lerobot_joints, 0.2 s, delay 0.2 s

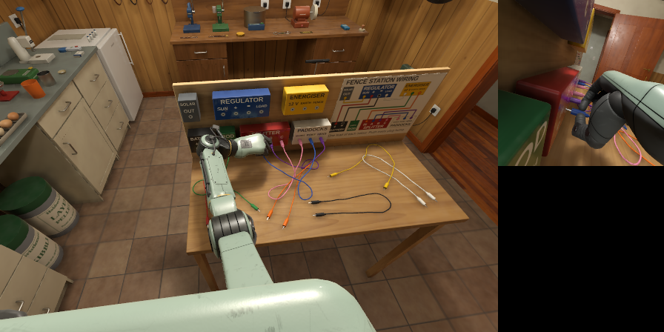R joints -100 47 46 -68 -86 110, 176 749 104, 45 38 -80, 89 -11 45, 0, tips 22 41 129, 25 66 131, 8 54 78, -14 50 70. Torso joints 639. Base. Head 83 48. Camera 39 79 757, 8 66 -74, 99 -12 0
{"j1.pos": -100.0, "j2.pos": 47.0, "j3.pos": 46.2, "j4.pos": -67.8, "j5.pos": -86.4, "j6.pos": 109.9, "grip.pos": 0, "thumb_x.pos": 22.2, "thumb_y.pos": 40.6, "thumb_z.pos": 129.3, "index_x.pos": 24.8, "index_y.pos": 65.9, "index_z.pos": 130.7, "middle_x.pos": 8.3, "middle_y.pos": 53.8, "middle_z.pos": 78.3, "ring_x.pos": -13.6, "ring_y.pos": 50.5, "ring_z.pos": 69.8, "t1.pos": 638.6, "forward.pos": 0.0, "left.pos": 0.0, "turn_left.pos": 0.0, "pan.pos": 83.2, "tilt.pos": 48.0}

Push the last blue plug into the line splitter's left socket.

{"j1.pos": -99.9, "j2.pos": 47.4, "j3.pos": 45.7, "j4.pos": -67.8, "j5.pos": -86.3, "j6.pos": 110.0, "grip.pos": 0, "thumb_x.pos": 22.2, "thumb_y.pos": 46.6, "thumb_z.pos": 126.3, "index_x.pos": 25.8, "index_y.pos": 59.9, "index_z.pos": 127.7, "middle_x.pos": 8.3, "middle_y.pos": 53.8, "middle_z.pos": 76.3, "ring_x.pos": -13.6, "ring_y.pos": 51.5, "ring_z.pos": 67.8, "t1.pos": 638.6, "forward.pos": 0.0, "left.pos": 0.0, "turn_left.pos": 0.0, "pan.pos": 83.2, "tilt.pos": 48.0}
